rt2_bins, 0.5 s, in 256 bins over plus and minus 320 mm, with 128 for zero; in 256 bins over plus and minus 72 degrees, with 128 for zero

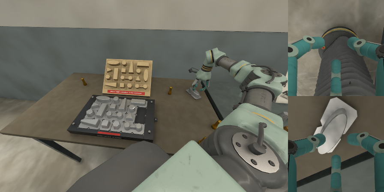R 350 -699 34, 0 0 -100, -21 -98 0, 41, tips 0 -28 146, 25 15 146, -25 14 147. L 364 379 86, 0 0 -100, 94 -33 0, 43, tips 0 30 146, 26 -15 146, -26 -15 146. Base. Camera 93 -46 491, 61 -40 -69, -55 -84 0

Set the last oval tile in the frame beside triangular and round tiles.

0 129 129 128 128 128 128 170 128 125 128 130 129 128 126 129 128 128 128 128 128 128 128 178 128 128 128 128 128 128 128 128 128 128 128 128
